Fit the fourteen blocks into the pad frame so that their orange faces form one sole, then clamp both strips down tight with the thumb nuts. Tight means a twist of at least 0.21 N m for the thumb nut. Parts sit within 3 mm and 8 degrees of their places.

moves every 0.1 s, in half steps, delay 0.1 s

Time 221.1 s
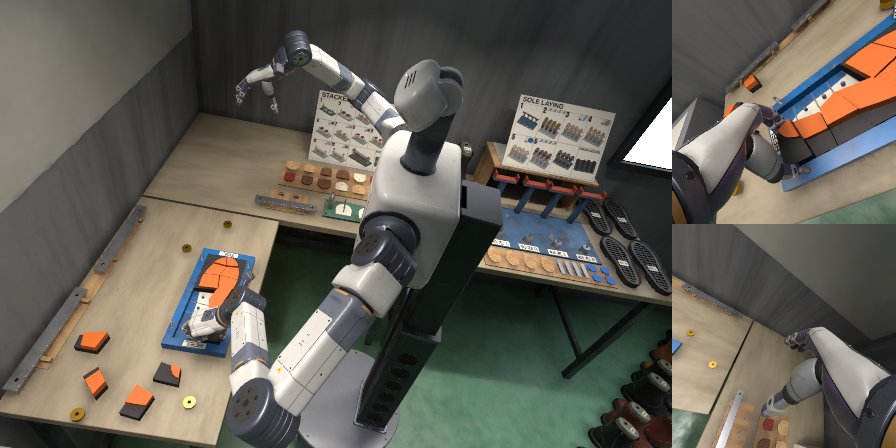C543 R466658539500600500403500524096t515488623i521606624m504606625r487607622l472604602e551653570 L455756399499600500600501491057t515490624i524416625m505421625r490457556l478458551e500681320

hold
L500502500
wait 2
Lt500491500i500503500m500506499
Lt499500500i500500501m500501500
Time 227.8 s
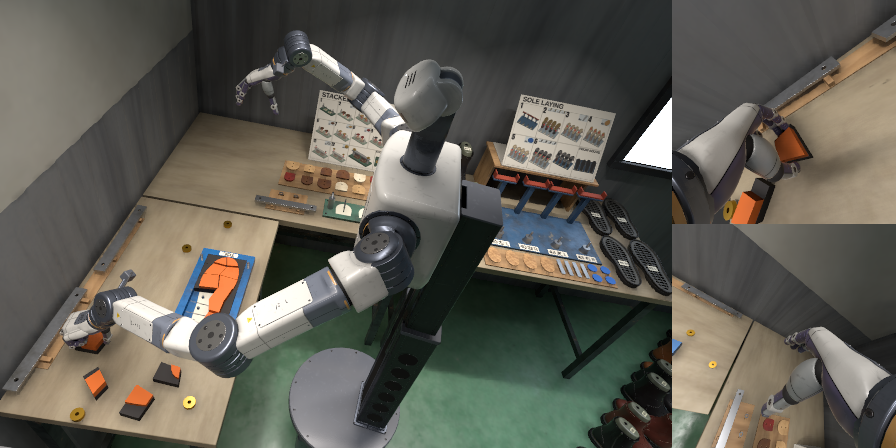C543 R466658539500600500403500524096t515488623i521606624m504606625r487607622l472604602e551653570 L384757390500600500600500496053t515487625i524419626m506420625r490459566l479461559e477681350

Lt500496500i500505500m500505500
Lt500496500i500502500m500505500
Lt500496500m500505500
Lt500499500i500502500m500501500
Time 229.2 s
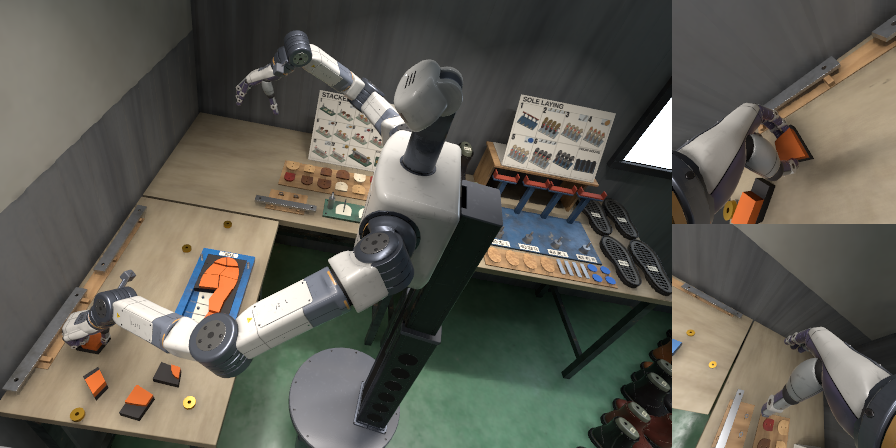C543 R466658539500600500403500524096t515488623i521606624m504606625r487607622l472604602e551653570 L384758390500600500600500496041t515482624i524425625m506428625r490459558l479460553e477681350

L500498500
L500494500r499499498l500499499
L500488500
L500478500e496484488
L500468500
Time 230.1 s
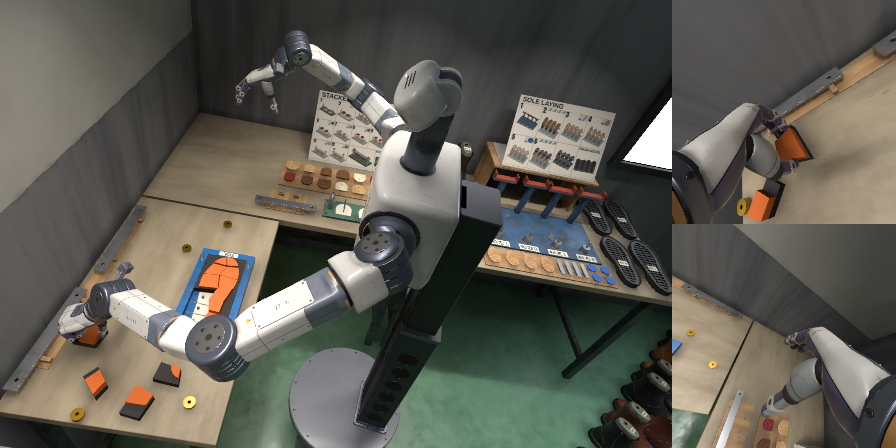C543 R466658539500600500403500524096t515488623i521606624m504606625r487607622l472604602e551653570 L384747390499600500600501496041t515482624i524425625m506428625r490458556l478459551e476675345

L547462535500502500500
L565480543
L575494551500504500500
L574496552e509502487
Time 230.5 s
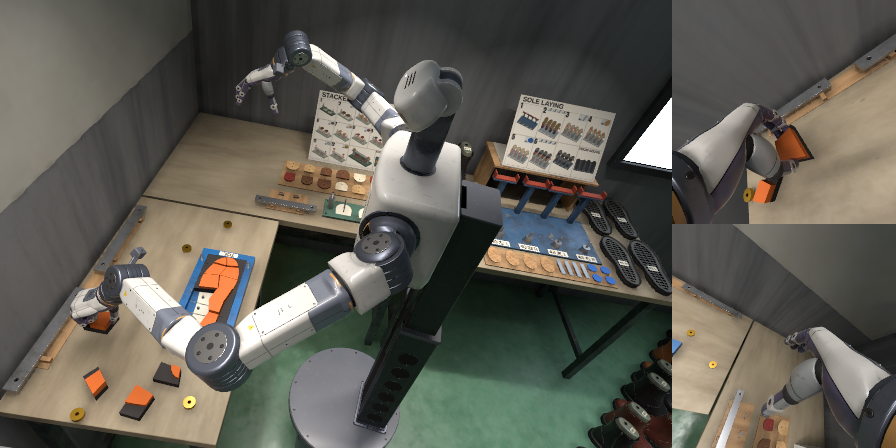C543 R466658539500600500403500523096t515488623i521606624m504606625r487607622l472604602e551653570 L395740398499600500600501495041t515482624i524425625m506428625r490458556l478459551e479675339

L572500553499504498500
L571500551499504498500
L574504552500504500500
L576502553500504500500
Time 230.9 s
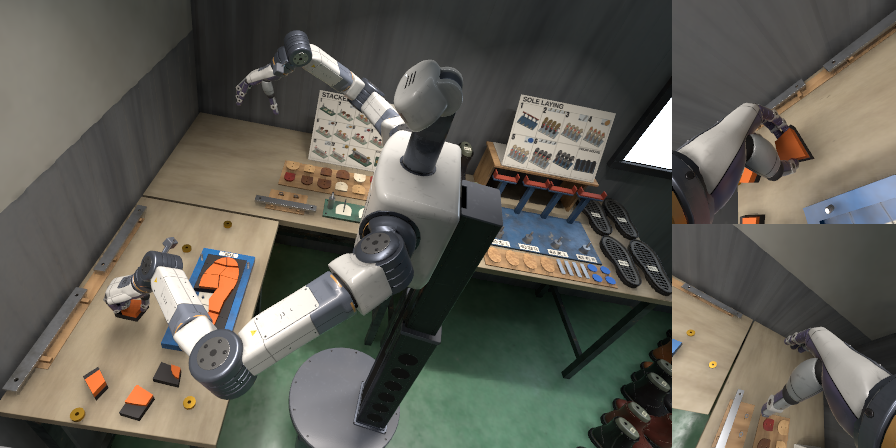C543 R466659539500600500403500524096t515488623i521606624m504606625r487607622l472604602e551653570 L410740409499600500600501492041t515482624i524425625m506428625r490458556l478459551e481677338

L576502553
L575498554500504500500e498512514
L571500556
L571500556500504500500
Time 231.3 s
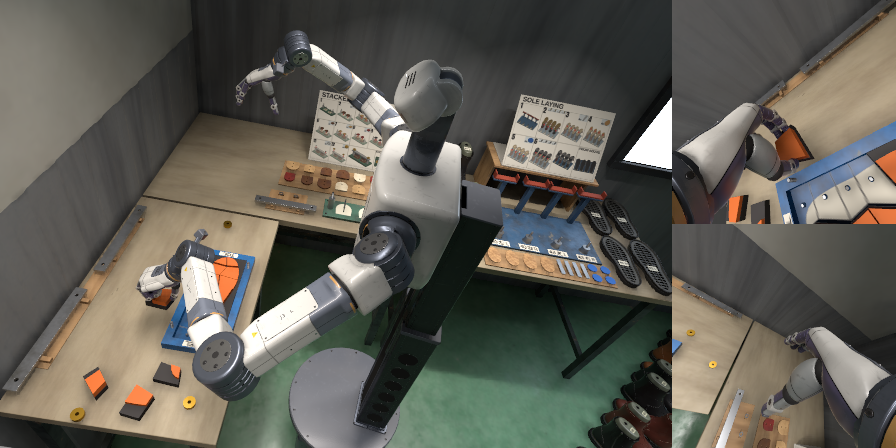C543 R466658539500600500403500524096t515488623i521606624m504606625r487607622l472604602e551653570 L425740420498600500599502490041t515482624i524425625m506428625r490458556l478459551e481680341

L570502550
L566500545500502500500
L556504539500502500500e497514524
L544508534
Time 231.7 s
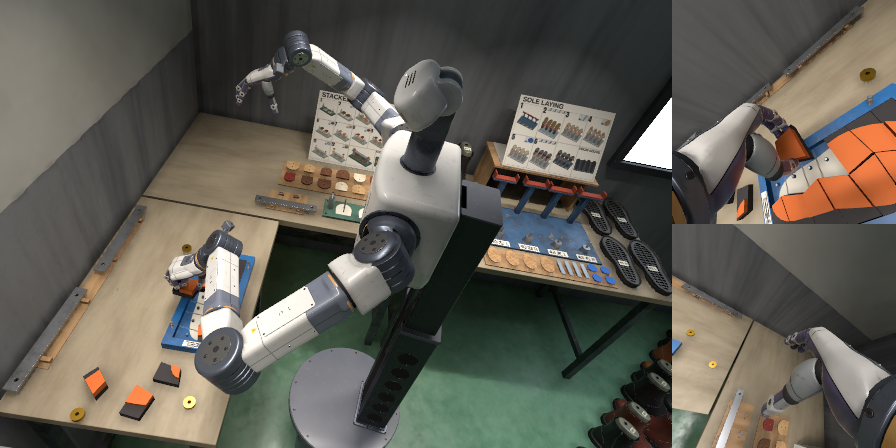C543 R466658539500600500403500524096t515488623i521606624m504606625r487607622l472604602e551653570 L439740430498600500599502488041t515482624i524425625m506428625r490458556l478459551e481684346

L530514523499502498500
L518522513
L506520504
L502514499
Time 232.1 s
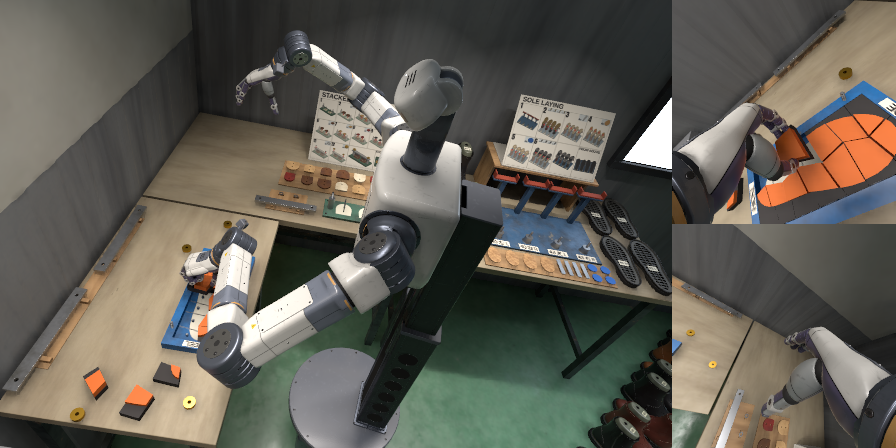C543 R466659539500600500403500524096t515488623i521606624m504606625r487607622l472604602e551653570 L445744434498600499599501487041t515482624i524425625m506428625r490458556l478459551e481687349

L499506498
L500502500
hold
hold
hold
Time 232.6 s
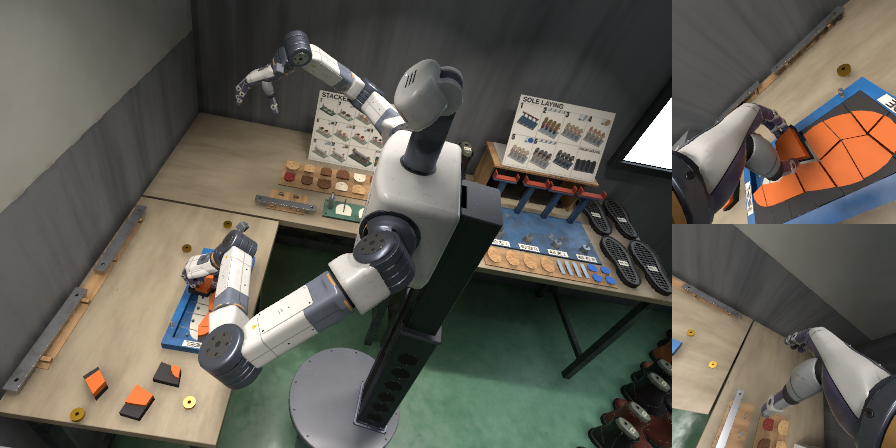C543 R466659539500600500403500524096t515488623i521606624m504606625r487607622l472604602e551653570 L445745434499600499599501487041t515482624i524425625m506428625r490458556l478459551e481687349

L500502500
L501504502501502502500
L501508502
L500510500498502501500
L500510500
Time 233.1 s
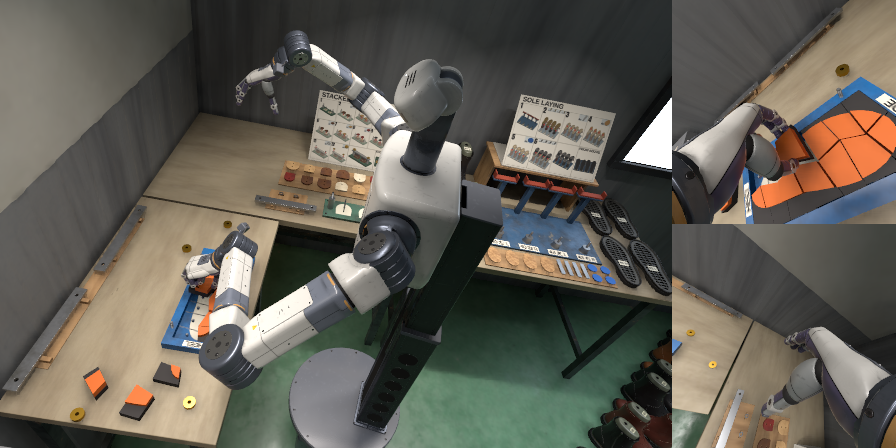C543 R466658539500600500403500524096t515488623i521606624m504606625r487607622l472604602e551653570 L445746434498600500599502486041t515482624i524425625m506428625r490458556l478459551e482688349

L502510499
L502508499
L502506499
L503506501
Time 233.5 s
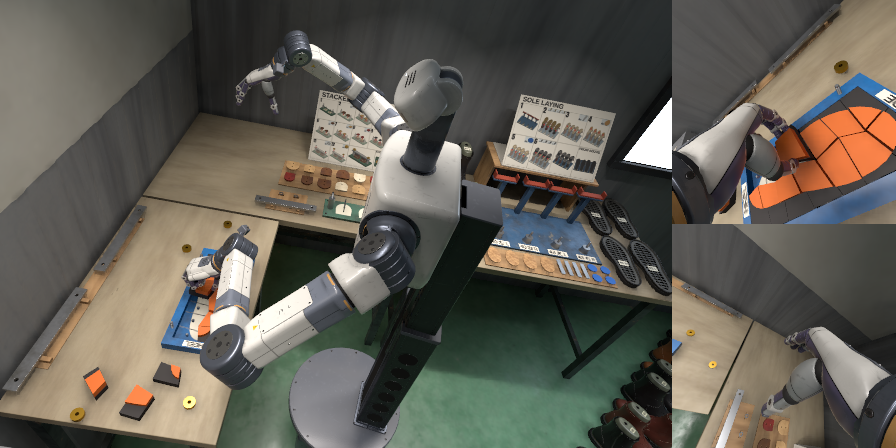C543 R466658539500600500403500524096t515488623i521606624m504606625r487607622l472604602e551653570 L445748434498600499599502486041t515482624i524425625m506428625r490458556l478459551e482688349

L503508501
L501508502
L500506500
hold
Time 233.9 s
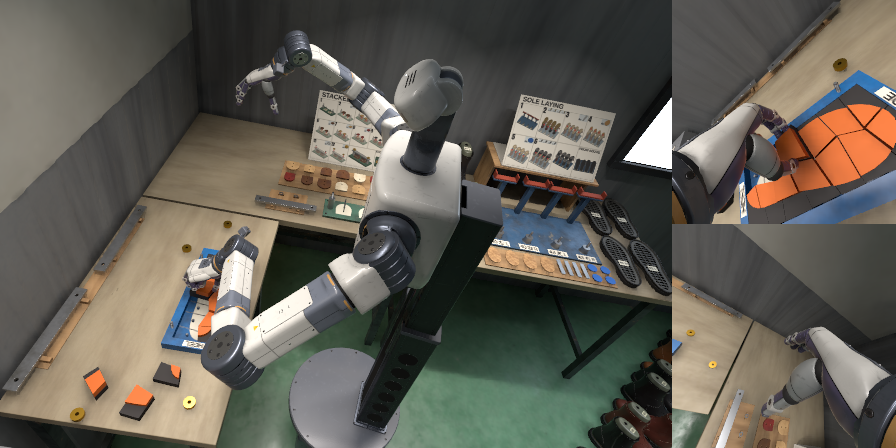C543 R466658539500600500403500524096t515488623i521606624m504606625r487607622l472604602e551653570 L445750434498600499599502486041t515482624i524425625m506428625r490458556l478459551e482689349

L500500500
Lt501481496r500499500
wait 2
L500502500
L500504500
L500506500
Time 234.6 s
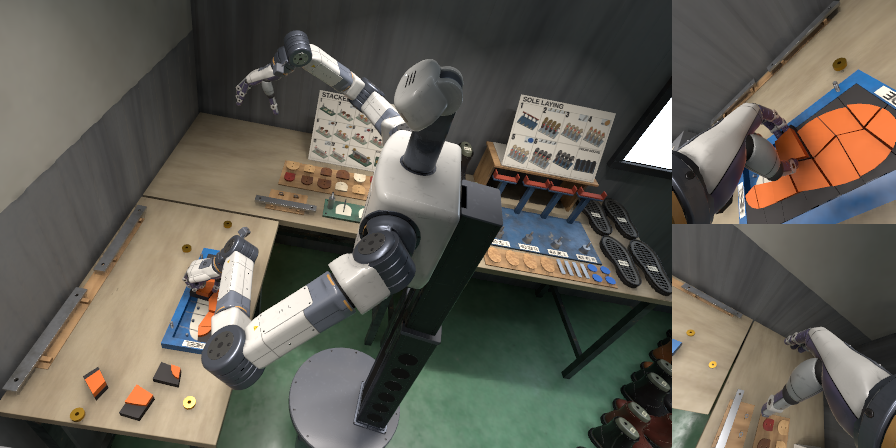C543 R466658539500600500403500524096t515488623i521606624m504606625r487607622l472604602e551653570 L445750434498600499599502486040t515482624i524425625m506428625r490457556l478459551e482690349

L500506500
L500508500
L501508502
L500500500
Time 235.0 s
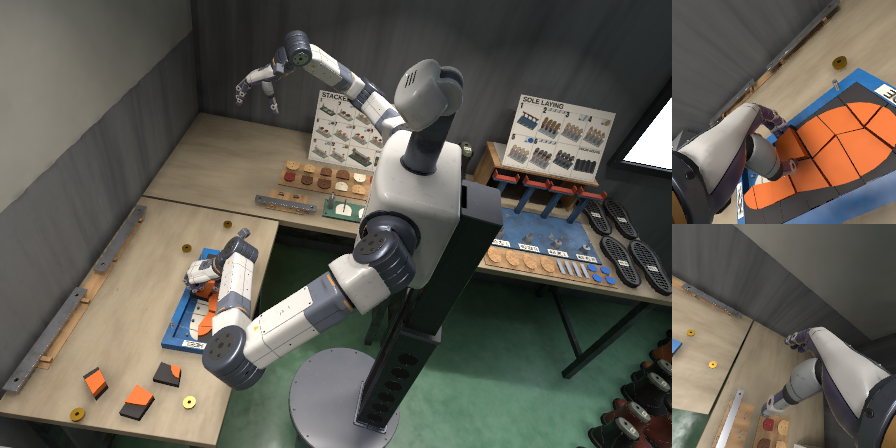C543 R466658539500600500403500523096t515488623i521606624m504606625r487607622l472604602e551653570 L445751434498600499599502486040t514482624i523425625m506428625r490457556l478459551e483690350

hold
hold
hold
hold
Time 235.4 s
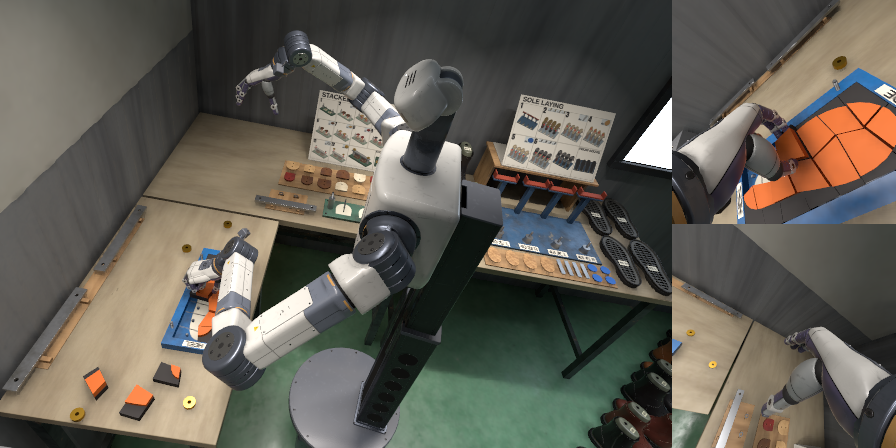C543 R466659539500600500403500524096t515488623i521606624m504606625r487607622l472604602e551653570 L445751434498600499599502486040t514482624i523425625m506428625r490457556l478459551e483690349

hold
hold
L500498500
L500496500
L500496500500498500500
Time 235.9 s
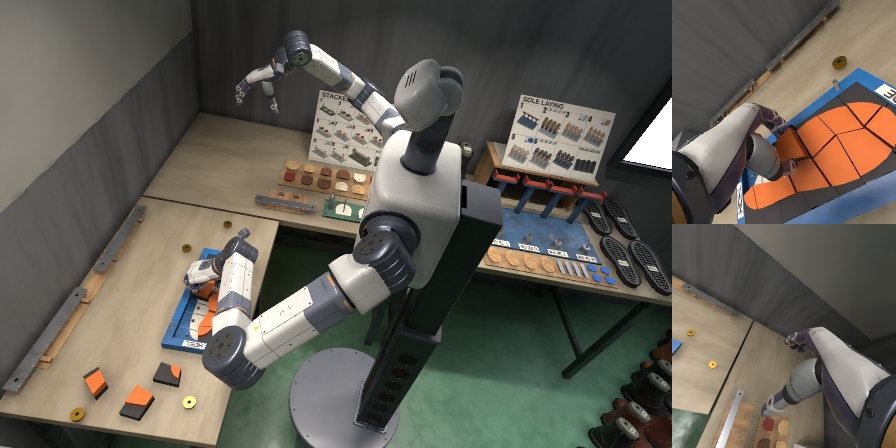C543 R466658539500600500403500524096t515488623i521606624m504606625r487607622l472604602e551653570 L445751434498600499599502486040t514482624i523425625m506428625r490457556l478459551e483690349

L502496499
hold
L502500499498500501500
L500502500
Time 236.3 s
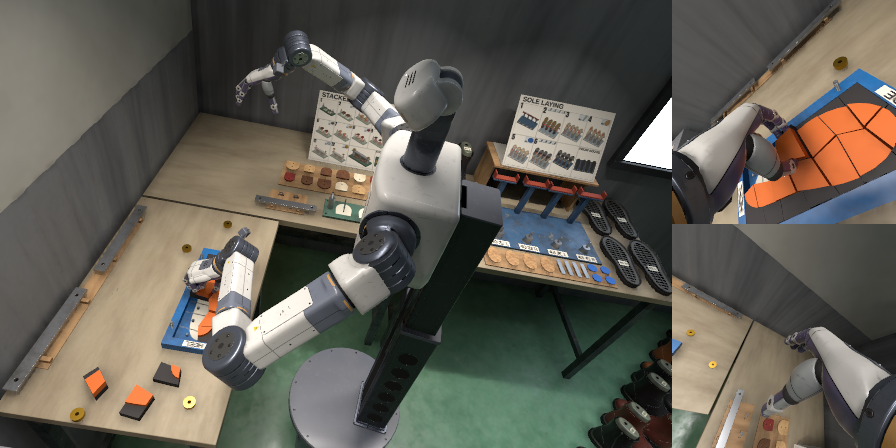C543 R466658539500600500403500524096t515488623i521606624m504606625r487607622l472604602e551653570 L445751434498600499599502487040t514482624i523425625m506428625r490457556l478459551e483690349

L500502500
L499504498
L500506500
L500506500
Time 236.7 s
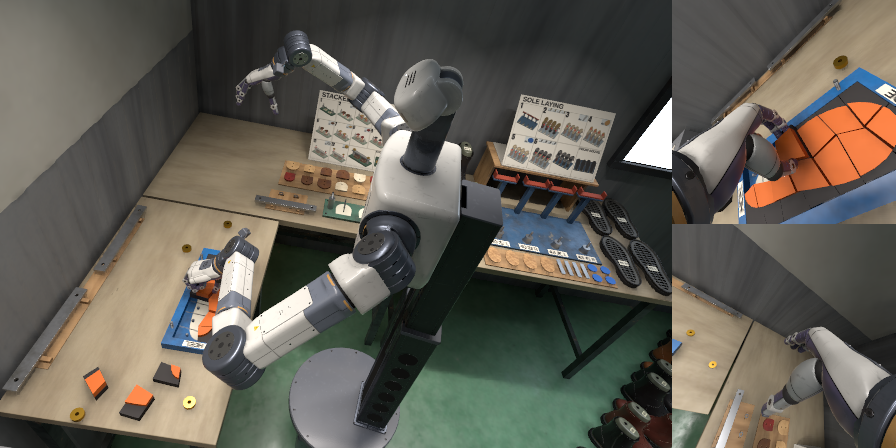C543 R466658539500600500403500524096t515488623i521606624m504606625r487607622l472604602e551653570 L445751434497600498599502486040t514482624i523425625m506428625r490457556l478459551e483690350

L500508500
L500500500
hold
hold
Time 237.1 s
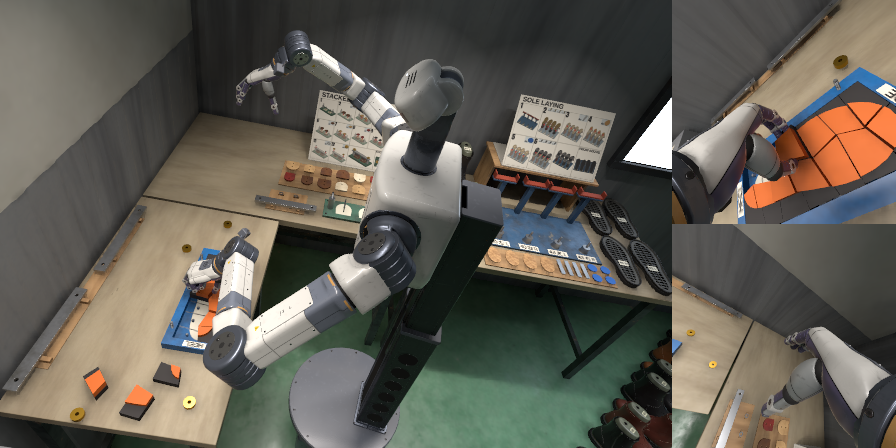C543 R466658539500600500403500524096t515488623i521606624m504606625r487607622l472604602e551653570 L445751434498600498599502486040t514482624i523425625m506428625r490457556l478459551e483690350

hold
hold
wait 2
L498500501499500498500
hold
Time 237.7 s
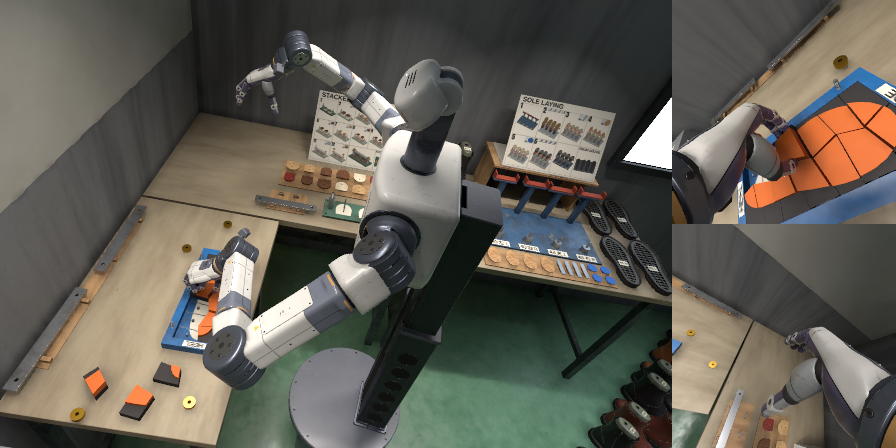C543 R466658539500600500403500524096t515488623i521606624m504606625r487607622l472604602e551653570 L445751434498600498599502486040t514482624i523425625m506428625r490457556l478459551e483690350

L497500499500500496500
L497500499
hold
hold
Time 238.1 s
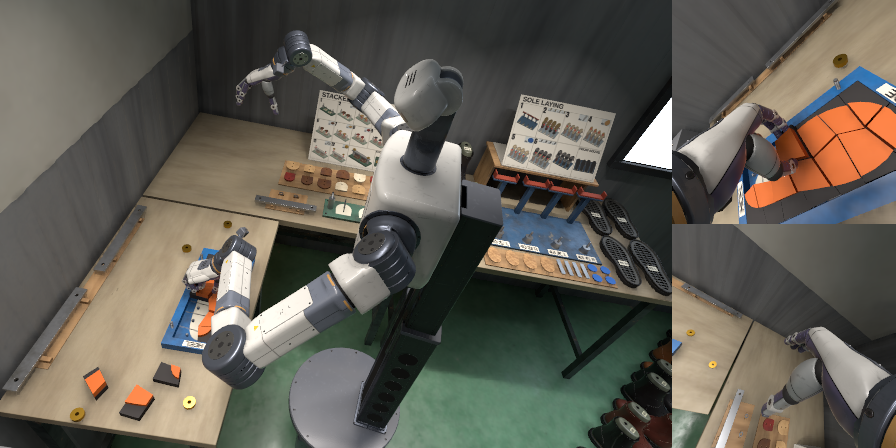C543 R466658539500600500403500524096t515488623i521606624m504606625r487607622l472604602e551653570 L445751434500600498599499486040t515482624i523425625m506428625r490457556l478459551e482690350

L500502500
L500504500501500502500
L501504502
L501502502499500503500t503482497
